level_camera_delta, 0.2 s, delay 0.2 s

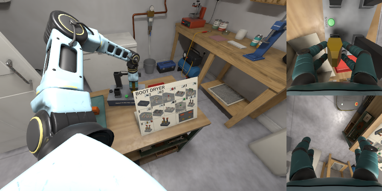R 414 291 -9, 0 100 0, -74 0 67, 112, tips 19 -66 131, 19 66 131, -19 66 131, -19 -66 131. L -64 504 532, 0 100 0, -4 0 100, 31, tips 19 25 130, 19 -23 130, -19 -23 131, -19 24 131. Base. Head 42 48. Camera 673, 0 74 67, 100 0 0

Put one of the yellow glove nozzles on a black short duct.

R500500501500500500500 L499502501500500500522t500511500i500488500m500488500r500510500 B500500500
